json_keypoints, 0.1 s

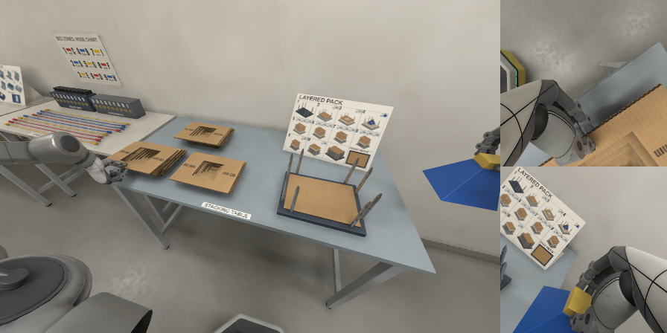R 567 -450 310, 10 -1 -99, 99 -6 11, 32, tips 14 25 134, 26 73 135, 7 74 135, -11 46 60. L 508 665 81, 87 -4 -49, 49 -2 87, 3, tips 16 -37 134, 25 -56 135, 6 -57 134, -11 -47 60. Base. Head 14 41. Camera 136 22 552, 73 19 -66, 25 -97 0
{"right": {"points": [554.6, -448.8, 429.7, 541.2, -448.6, 307.6, 593.0, -451.8, 313.1], "thumb": [14.4, 25.4, 134.2], "index": [25.7, 73.4, 135.0], "middle": [6.9, 74.0, 135.4], "ring": [-10.7, 46.2, 60.3]}, "left": {"points": [404.2, 669.4, 140.8, 514.2, 664.5, 91.6, 502.6, 665.0, 71.3], "thumb": [16.3, -37.0, 133.8], "index": [25.4, -56.2, 135.1], "middle": [5.8, -56.9, 134.4], "ring": [-10.8, -46.9, 60.4]}, "base": [0.0, 0.0, 0.000], "head": [0.250, 0.721]}

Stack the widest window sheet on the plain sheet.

{"right": {"points": [553.5, -449.0, 431.4, 547.5, -449.1, 310.0, 584.9, -451.4, 314.0], "thumb": [19.4, 54.4, 125.2], "index": [24.0, 58.8, 130.5], "middle": [6.2, 60.1, 129.6], "ring": [-10.7, 45.4, 60.9]}, "left": {"points": [401.2, 670.6, 170.3, 515.9, 665.5, 133.8, 508.3, 665.9, 115.3], "thumb": [16.3, -58.0, 126.8], "index": [22.6, -44.7, 130.2], "middle": [5.5, -47.9, 129.7], "ring": [-10.8, -47.0, 60.4]}, "base": [0.0, -0.2, 0.000], "head": [0.248, 0.722]}
